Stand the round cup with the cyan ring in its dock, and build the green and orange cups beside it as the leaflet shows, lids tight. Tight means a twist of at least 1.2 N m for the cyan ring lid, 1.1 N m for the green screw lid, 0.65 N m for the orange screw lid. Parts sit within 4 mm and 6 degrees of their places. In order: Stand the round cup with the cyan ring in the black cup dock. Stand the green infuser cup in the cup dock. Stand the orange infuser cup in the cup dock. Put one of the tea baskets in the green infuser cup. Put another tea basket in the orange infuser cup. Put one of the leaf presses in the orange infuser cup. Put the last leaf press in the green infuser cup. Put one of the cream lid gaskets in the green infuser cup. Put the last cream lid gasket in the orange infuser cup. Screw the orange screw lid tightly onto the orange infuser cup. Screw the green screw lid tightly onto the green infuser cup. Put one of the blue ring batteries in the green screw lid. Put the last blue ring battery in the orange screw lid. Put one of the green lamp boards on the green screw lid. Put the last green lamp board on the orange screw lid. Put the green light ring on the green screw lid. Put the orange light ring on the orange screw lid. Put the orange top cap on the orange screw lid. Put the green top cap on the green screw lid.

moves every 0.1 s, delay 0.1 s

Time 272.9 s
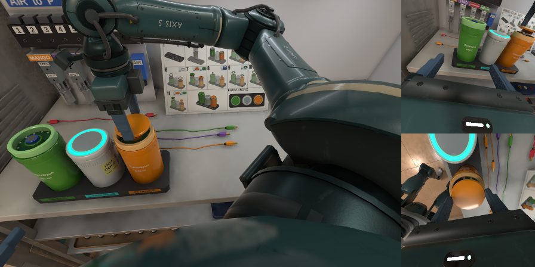C545 R462570322502600497494503600075e531533350 L404591277499516599600501501105e393557150 E452546

R499514500
R499513500
R499515500
R499515500
hold
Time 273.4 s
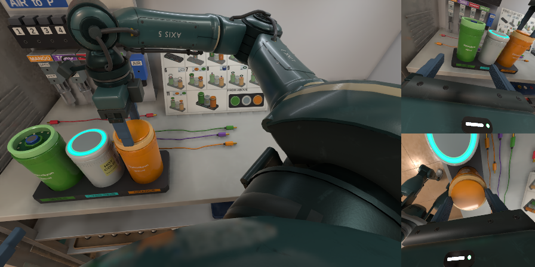C545 R461574322501600497494503600076e530535351 L403590277499516599600501500105e393557151 E452546

R500507500
R500501499
R500495500
R500491500
R500490500
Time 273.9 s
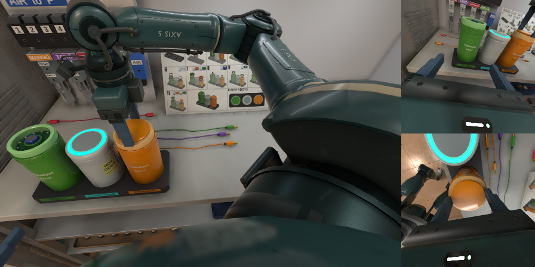C545 R461573321502600497494503600075e530535350 L404590277499516599600501500105e393557150 E452546

hold
hold
hold
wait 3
R500501500
R500504499
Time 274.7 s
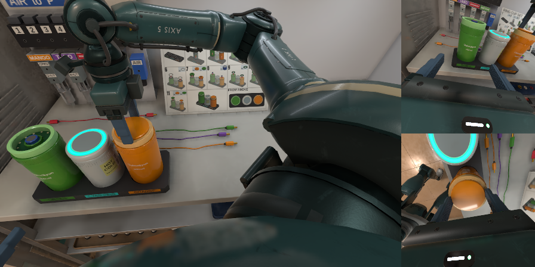C545 R461572321502600497494503600075e530534350 L404590277499516599600501500105e393557150 E452546

R501506499
R501505499500500500514
R500502500500500500510
R500502500
hold
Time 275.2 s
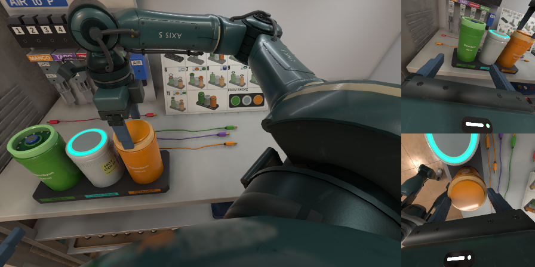C545 R461574321502600497494503600086e530535350 L404590277499516599600501500105e393557150 E452546

R500500500
R502493500
R506485501
R518486504500501500500
R533494509500502500505
R549502512500503500500
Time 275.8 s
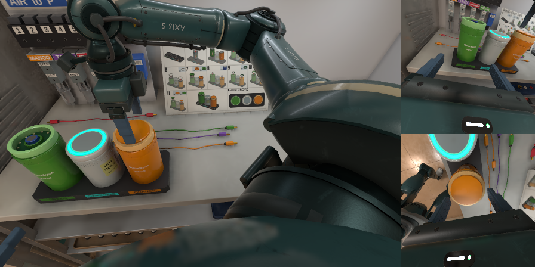C545 R464570322502600497494503600085e533534350 L404590277499516599600501500105e393557150 E452546

R559507514500504500500
R563509515500505500500
R563509514500505499500
R562512512500504499500
R562514511500504499500
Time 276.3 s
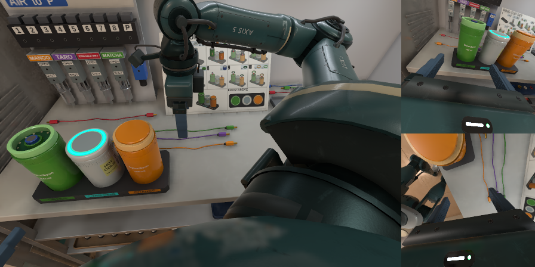C545 R493573329501600497501503600090e566537344 L404590277499516599600501500105e393557150 E452546

R563515512500505500500
R563515513499505500500e561502445
R563513512500505499500e552504440
R563512510500506499500e544503437
R563512508500506499500e536500436
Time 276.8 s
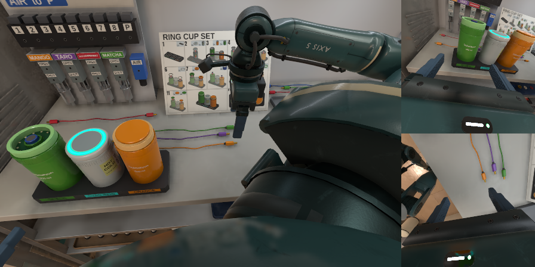C545 R526580335501600496510504599090e599537317 L404590277499516599600501500105e393557150 E452546

R563513508500506499500e527501439
R563514507500507500500e520502441
R563515505500507500500e513502446
R564514504500507499500e509501453
R563513504500507499500e503502460
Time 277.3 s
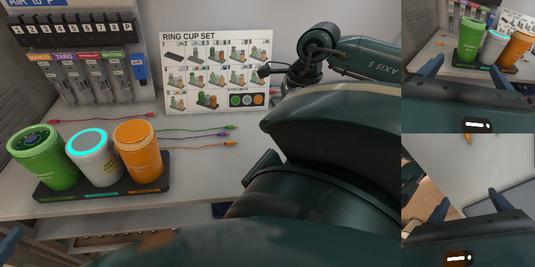C545 R562588339500600496522504597090e613538281 L404590277499516599600501500105e393557150 E452546

R562513504500507499500e502502467
R562514503500506499500e500502473
R561515502500506499500e500502478
R560515502501506500500e499503485
R562514502501505500500e499505491
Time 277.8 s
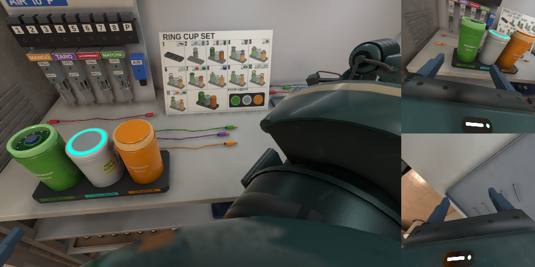C545 R592594340500600496533504594090e613539269 L404590277499516599600501500105e393557150 E452546

R563512501500505499500e500503497
R563513500500504499500e500503502
R562513501500504499500e500506506
R562513500501504500500e501507513
R561514500500503500500e500507517
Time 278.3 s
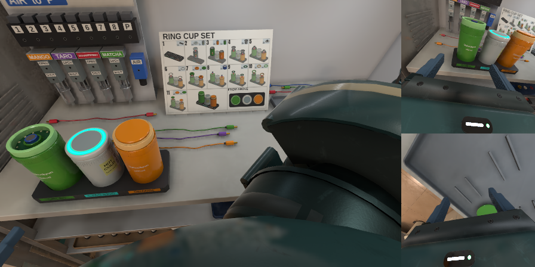C545 R625601340500600496541504591090e613542267 L404590277499516599600501500105e393557150 E452546

R553512500500502499500e500507520
R543509502500502499500
R531506502
R521503502
R510501502
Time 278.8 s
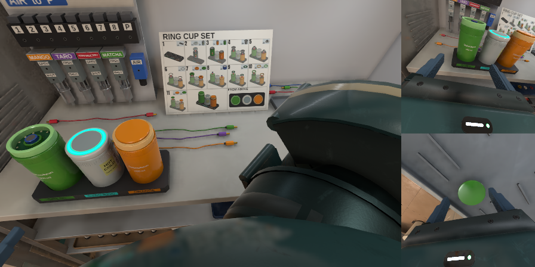C545 R650607339499600496545504589090e613545277 L404590277499516599600501500105e393557150 E452546

hold
hold
hold
hold
R500500500
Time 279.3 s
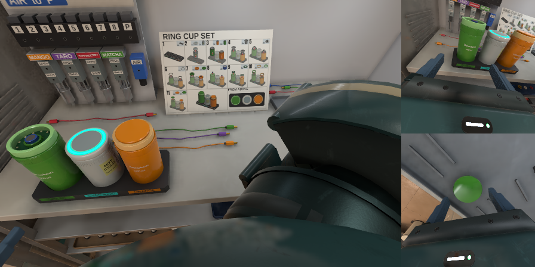C545 R653607340500600496545504589090e613545279 L404590277499516599600501500105e393557150 E452546

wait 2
R499509500
R499518500
R499519500
R499514500
R499508500
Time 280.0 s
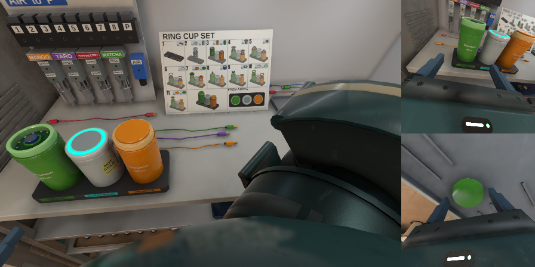C545 R652614340500600496545504589090e612547279 L404590277499516599600501500105e393557150 E452546

R500503500
hold
hold
R500499500500500500476
hold
R500500500
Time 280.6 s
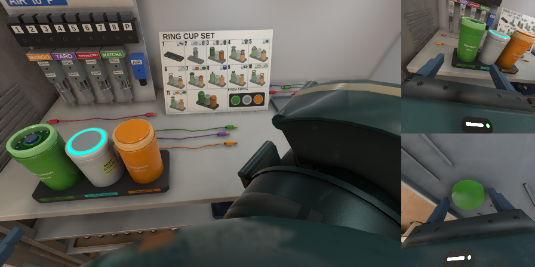C545 R652615340500600496545504589088e612548279 L404590277499516599600501500105e393557150 E452546

hold
hold
hold
R500500500
R500492500
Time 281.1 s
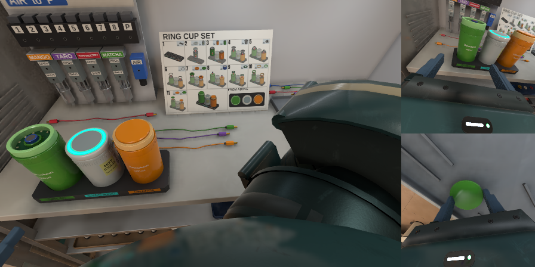C545 R652615340500600496545504589067e612548279 L404590277499516599600501501105e393557150 E452546

R500483500
R500481500
R500485501
R500492501
hold
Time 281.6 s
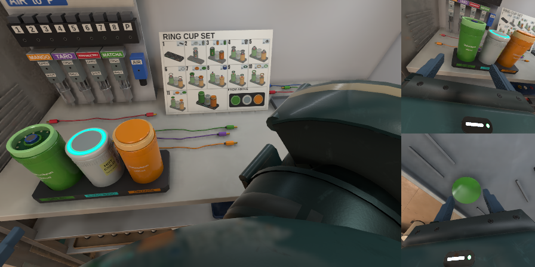C545 R652607340500600496545504589066e613544278 L404590277499516599600501500105e393557150 E452546

R500500500
hold
R500500500500500500524
R500497500
R501494500
R501495500
hold
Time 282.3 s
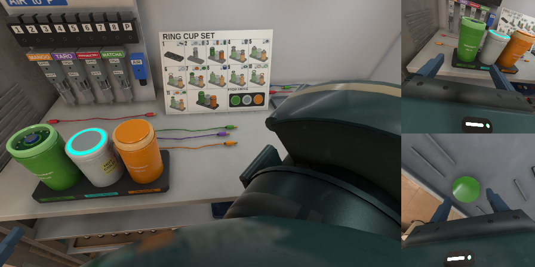C545 R653606340500600496545504589089e613543279 L404590277499516599600501500105e393557150 E452546

hold
hold
hold
R498512498e499511497
R497523496e499515496
R498525496
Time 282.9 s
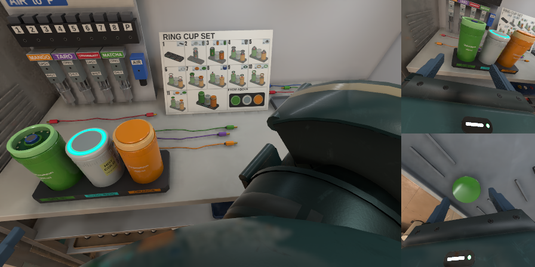C545 R652609339500600496545504589090e613545278 L404590277499516599600501500105e393557150 E452546

R500518498
R500510499
hold
hold
hold
R500500500500500500476
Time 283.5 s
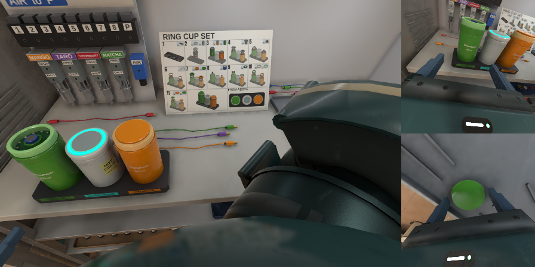C545 R652615339500600496545504589090e612549278 L404590277499516599600501500105e393557150 E452546

hold
hold
hold
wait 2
R500494500
R500485500500500500490
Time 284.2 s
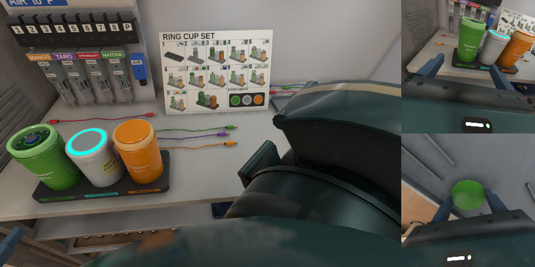C545 R652615339500600496545504589074e612549278 L404590277499516599600501500105e393557150 E452546

R500480500
R500482500
R500488499
hold
R500499500
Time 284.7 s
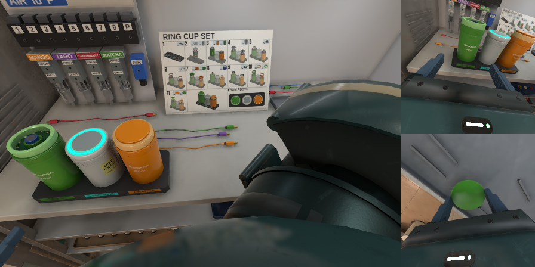C545 R652608338500600496545504589074e613544277 L404590277499516599600501501105e393557150 E452546

hold
hold
R486496502
R470492503
R453489504e500496479
R442487503e500498481
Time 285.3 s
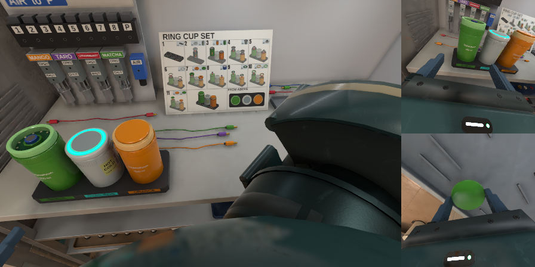C545 R646606339500600496544504589074e613543274 L404590277499516599600501501105e393557150 E452546

R435485503500499501500
R433483501
R432481500
R433480498e500494498
R434481498500499501500e501497504
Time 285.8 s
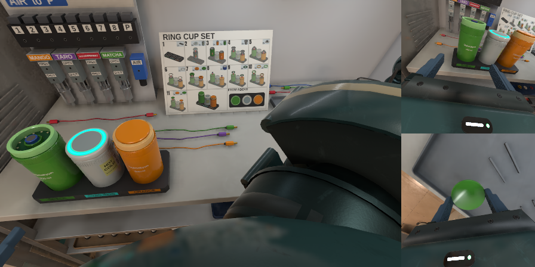C545 R613598341500600496544503590074e613539266 L404590277499516599600501501105e393557150 E452546

R435482498e501497510
R434481497e500495517
R434480497499499501500e500496525
R434481496e500497530
R435482494500499501500e497497536
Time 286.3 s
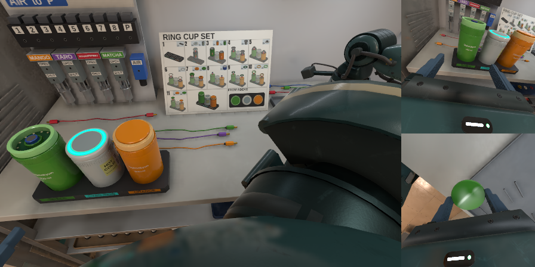C545 R579588339500600496542503591074e613537272 L404590277499516599600501501105e393557150 E452546

R435483493500499500500e496497542
R434483493e490498554
R434482493
R434481493500499501500
R434482492
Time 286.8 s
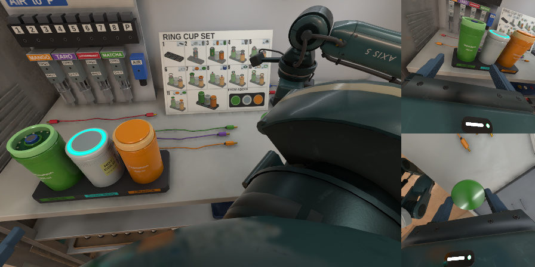C545 R545579336501600497541503591074e609535297 L404590277499516599600501501105e393557150 E452546

R433483492499499501500
R434485492499499501500
R435486491
R435488489500499500500
R434489489e425502545
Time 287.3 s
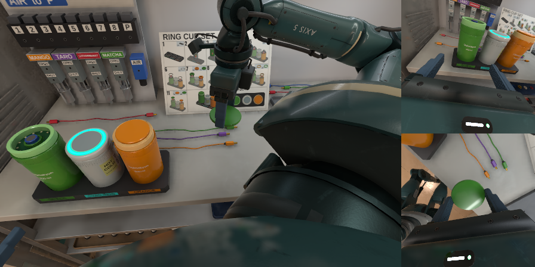C545 R508569331500600496539504592074e577537338 L404590277499516599600501501105e393557150 E452546

R432489489e422498534
R431489488500499501500e424492524
R431492487e430482514
R432494488e433477505
R434495488501499501500e437475498
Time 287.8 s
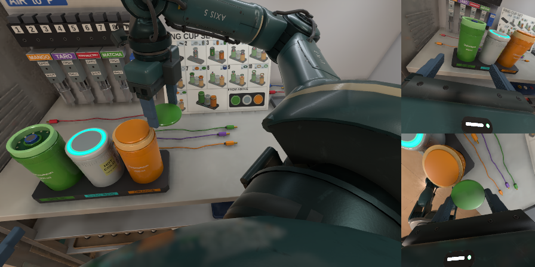C545 R476564326501600495538504592074e545533350 L404590277499516599600501501105e393557150 E452546

R434497489e440479493
R434498489
R433500489500499501500
R433503489
R434506489
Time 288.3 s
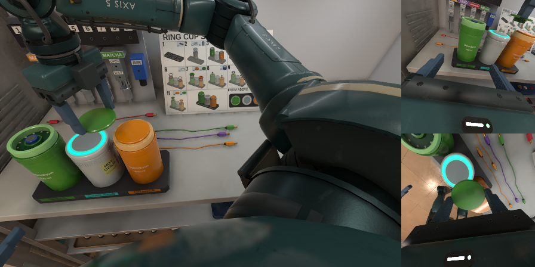C545 R438563319501600496537503593074e505524343 L404590277499516599600501501105e393557150 E452546

R442508491
R451508493
R465508497
R477507499
R489504501
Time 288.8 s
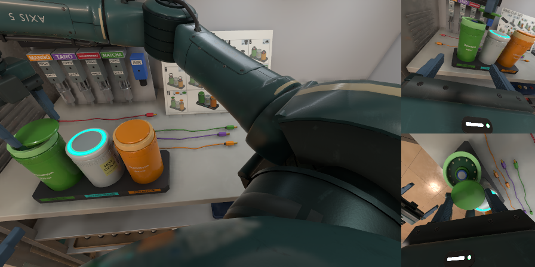C545 R413567315501600496537503593074e486525331 L404590277499516599600501501105e393557150 E452546

hold
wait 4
R500500500
hold
hold
R492501503
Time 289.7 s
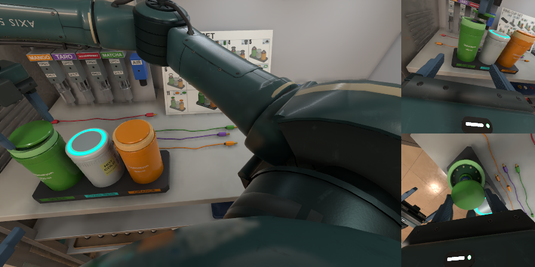C545 R411568315500600496537504593074e485526330 L404590277499516599600501500105e393557150 E452546

R485503506
R484507506
R488510504
R494510503
R498510501
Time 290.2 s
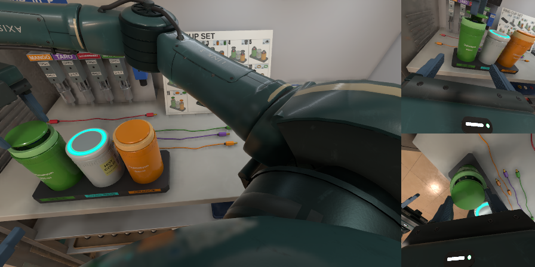C545 R405570317500600496537504593074e481527326 L404590277499516599600501501105e393557150 E452546

R500511501
R500511500
R500512500
R500515500
R500515501
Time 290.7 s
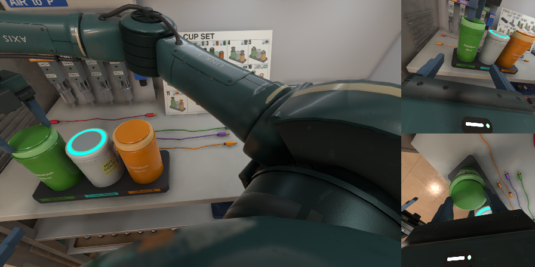C545 R404574317499600496537504593074e480529327 L403590277499516599600501500105e393557151 E452546

hold
R500510501
R501504501
R501499500
R501495500
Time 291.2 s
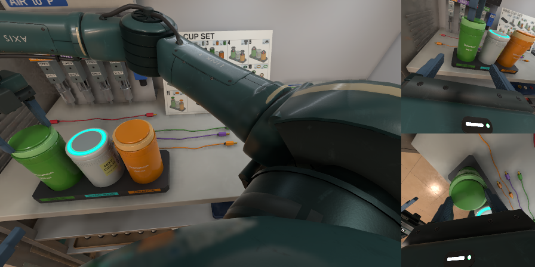C545 R405573317499600496537504593074e481528327 L404590277499516599600501501105e393557150 E452546

R501494500
hold
hold
hold
hold
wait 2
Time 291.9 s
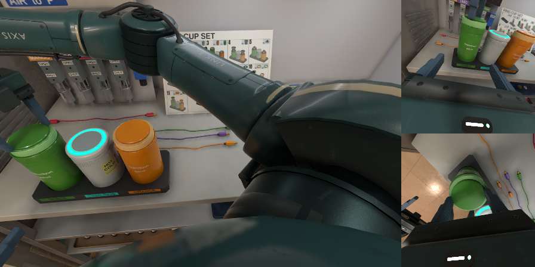C545 R405572317500600496537504593074e481528327 L404590277499516599600501500105e393557150 E452546

R501501500
R501504500500500499514
R501503500500500499511
hold
R500501500
R500500500
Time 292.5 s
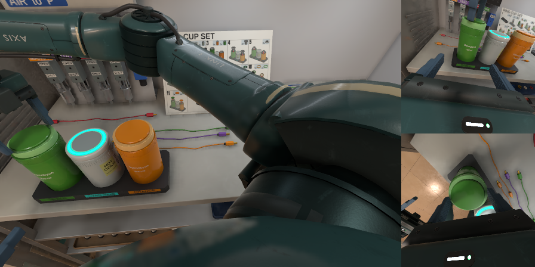C545 R405573317500600496537504593085e481528327 L404590277499516599600501500105e393557150 E452546

R502490497
R506480493
R517477482
R528480471
R534483465
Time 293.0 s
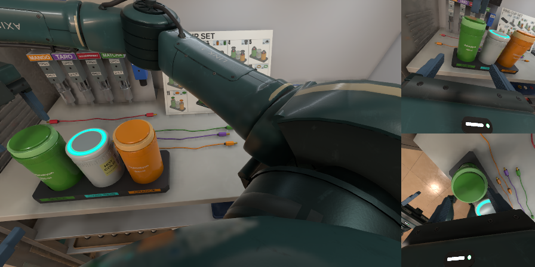C545 R410566312500600496537503593085e485524330 L404590277499516599600501500105e393557150 E452546

R535484464
R533484465
R530484468
R523487476
R516491484e507487501
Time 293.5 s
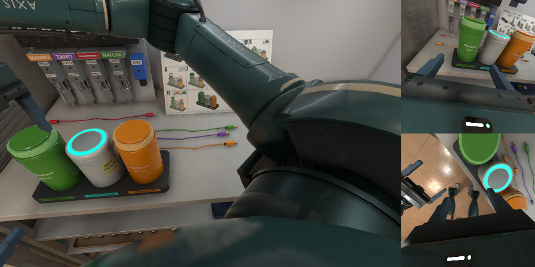C545 R425558296500600497537503593085e490520333 L404590277499516599600501500105e393557150 E452546

R509496492e505489500
hold
hold
hold
hold
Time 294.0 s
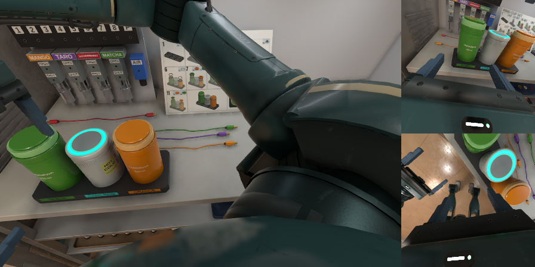C545 R429556291500600496537503593085e492517333 L404590277499516599600501500105e393557150 E452546

hold
hold
hold
hold
hold
